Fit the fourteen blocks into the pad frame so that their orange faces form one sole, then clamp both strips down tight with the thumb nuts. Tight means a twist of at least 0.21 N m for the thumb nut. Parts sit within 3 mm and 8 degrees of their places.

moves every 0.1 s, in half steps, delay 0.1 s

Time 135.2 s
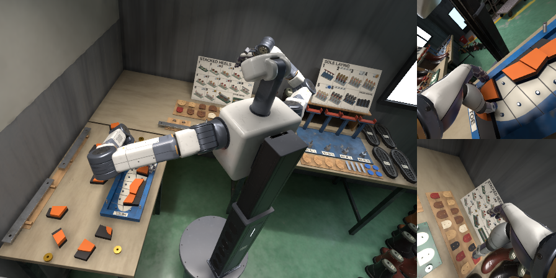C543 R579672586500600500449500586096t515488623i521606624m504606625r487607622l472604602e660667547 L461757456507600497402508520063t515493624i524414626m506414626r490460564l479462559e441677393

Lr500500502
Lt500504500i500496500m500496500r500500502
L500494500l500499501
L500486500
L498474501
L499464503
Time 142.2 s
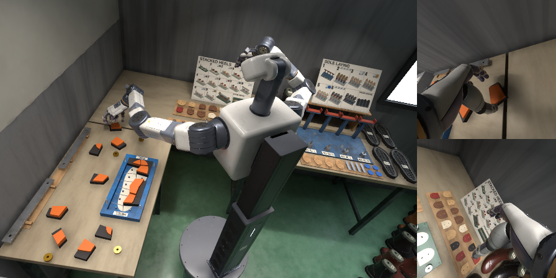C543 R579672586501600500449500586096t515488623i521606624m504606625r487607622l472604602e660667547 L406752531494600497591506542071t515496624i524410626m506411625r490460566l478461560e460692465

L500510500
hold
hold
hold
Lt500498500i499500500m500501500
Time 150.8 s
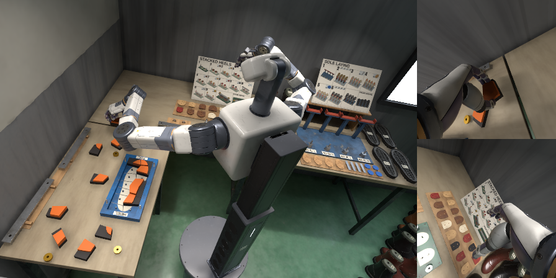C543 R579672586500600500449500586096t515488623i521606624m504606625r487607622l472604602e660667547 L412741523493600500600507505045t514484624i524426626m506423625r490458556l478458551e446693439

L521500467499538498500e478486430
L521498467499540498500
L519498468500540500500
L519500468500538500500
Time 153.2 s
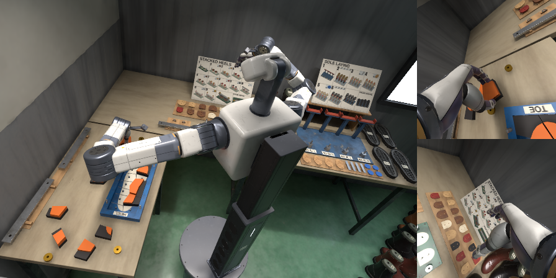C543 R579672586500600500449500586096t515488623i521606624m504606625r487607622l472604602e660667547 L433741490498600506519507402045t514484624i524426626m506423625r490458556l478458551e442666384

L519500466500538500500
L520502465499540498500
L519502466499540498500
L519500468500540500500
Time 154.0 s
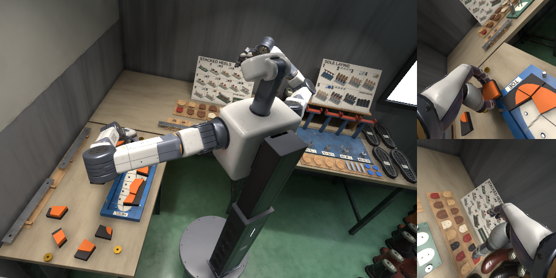C543 R579672586500600500449500586096t515488623i521606624m504606625r487607622l472604602e660667547 L442741476501600506465506407045t514484624i524426626m506423625r490458556l478458551e444660378

L519502466499540498500
L519500468499540498500
L519500468498540501500
L519500468498540501500
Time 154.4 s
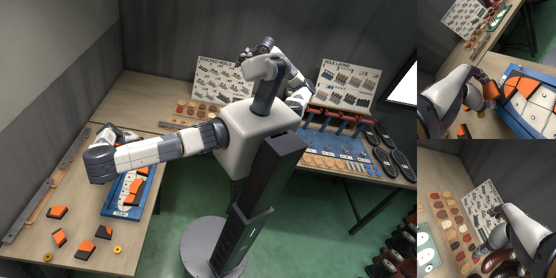C543 R579672586500600500449500586096t515488623i521606624m504606625r487607622l472604602e660667547 L446741469503600506440506420045t514484624i524426626m506423625r490458556l478458551e445659378

L519500468500540500500
L519500468499540498500
L519500468500540500500
L519500468500540500500
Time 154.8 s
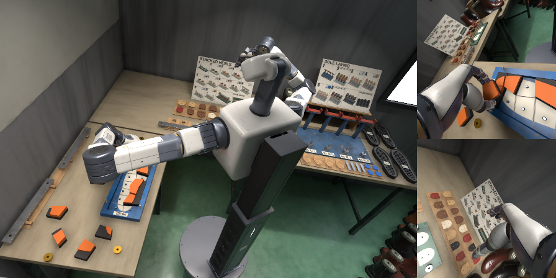C543 R579672586500600500449500586096t515488623i521606624m504606625r487607622l472604602e660667547 L450741463504600504422506438045t514484624i524426626m506423625r490458556l478458551e445659378

L519500468498540501500
L520500469497538499500
L520500469499538498500
L519500470500538500500
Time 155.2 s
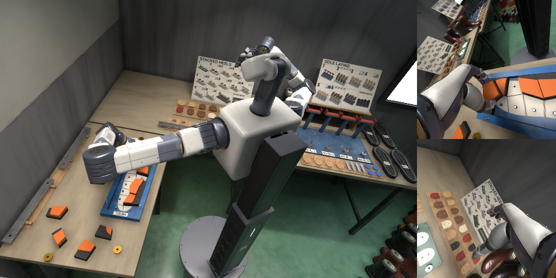C543 R579672586500600500449500586096t515488623i521606624m504606625r487607622l472604602e660667547 L455741455505600503406506466045t514484624i524426626m506423625r490458556l478458551e445660378

L519502470500538500500
L517504471498536501500
L516504474498530501500
L513506478500524500500
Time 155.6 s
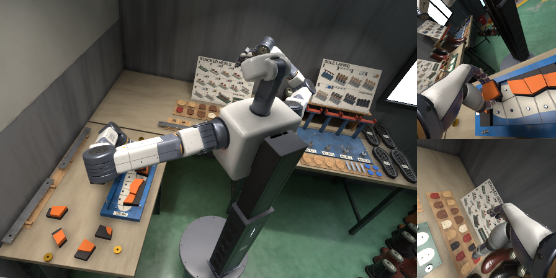C543 R579672586500600500449500586096t515488623i521606624m504606625r487607622l472604602e660667547 L458742450505600502401506488045t514484624i524426626m506423625r490458556l478458551e444661379

L508514485499518498500
L504522491499512498500
L503522496
L502516499
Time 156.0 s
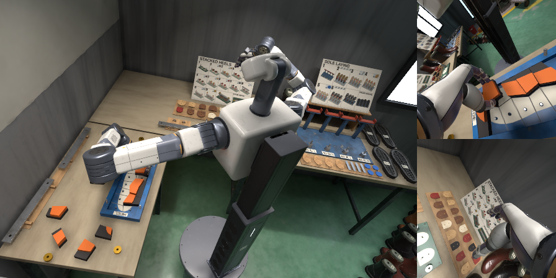C543 R579672586500600500449500586096t515488623i521606624m504606625r487607622l472604602e660667547 L460745446506600501400506503045t514484624i524426626m506423625r490458556l478458551e444663380

hold
hold
hold
L499502498
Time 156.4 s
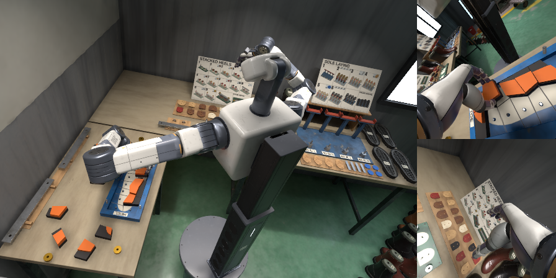C543 R579672586500600500449500586096t515488623i521606624m504606625r487607622l472604602e660667547 L460747446506600501400506503045t514484624i524426626m506423625r490458556l478458551e444663380

L496506496t502482497i499509498r500499499
L495508494499498498500
L496508496
L497508499
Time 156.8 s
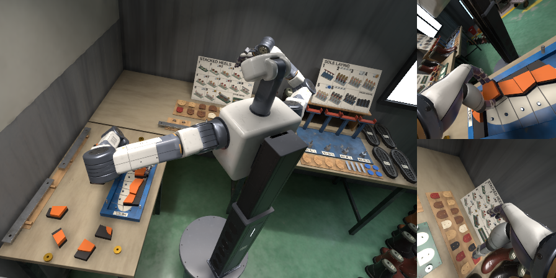C543 R579672586500600500449500586096t515488623i521606624m504606625r487607622l472604602e660667547 L459748445507600500400507502044t515484624i524426625m506423625r490457556l478458551e444663380

L500508500
L500510500
L500512500
L500512500
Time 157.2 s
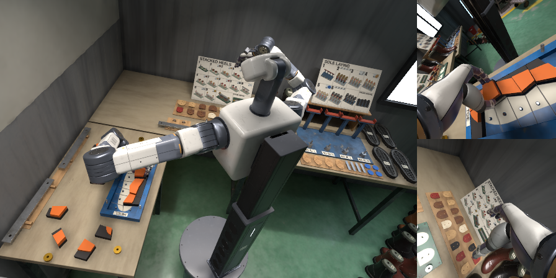C543 R579672586500600500449500586096t515488623i521606624m504606625r487607622l472604602e660667547 L459750445507600500400507502044t515484624i524426625m506423625r490457556l478458551e444664381

L501510502
L501510502
L500510500
L502510499
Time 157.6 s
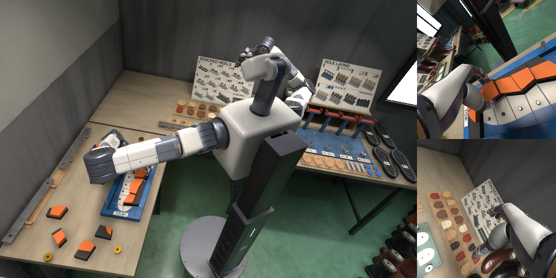C543 R579672586500600500449500586096t515488623i521606624m504606625r487607622l472604602e660667547 L459752446507600500400507502044t515484624i524426625m506423625r490457556l478458551e443665381

L502508499
L504506500
L504506500
L504506500
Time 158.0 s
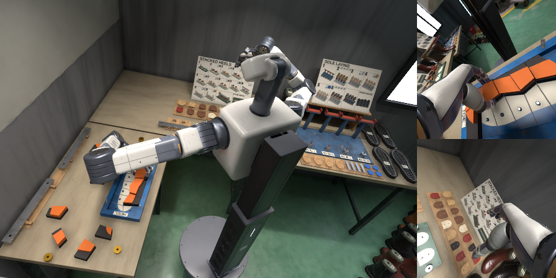C543 R579672586500600500449500586096t515488623i521606624m504606625r487607622l472604602e660667547 L460754446507600500400507502044t515484624i524426625m506423625r490457556l478458551e443666382

L504504500
hold
L502502499
hold
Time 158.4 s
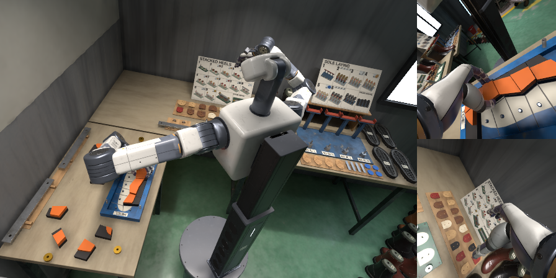C543 R579672586500600500449500586096t515488623i521606624m504606625r487607622l472604602e660667547 L461755446507600500400507502044t515484624i524426625m506423625r490457556l478458551e443666382

hold
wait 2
L500502500
L500504500
L500508500
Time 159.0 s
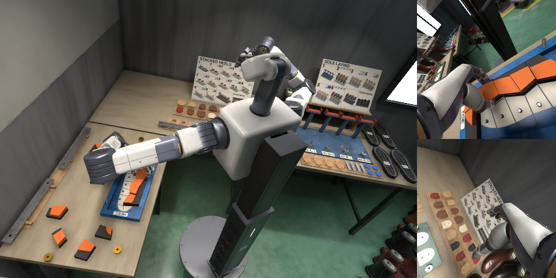C543 R579672586500600500449500586096t515488623i521606624m504606625r487607622l472604602e660667547 L461755445507600500400507502044t515484624i523426625m506423625r490457556l478458551e443667382

L500508500
L499506503
L499504503
hold
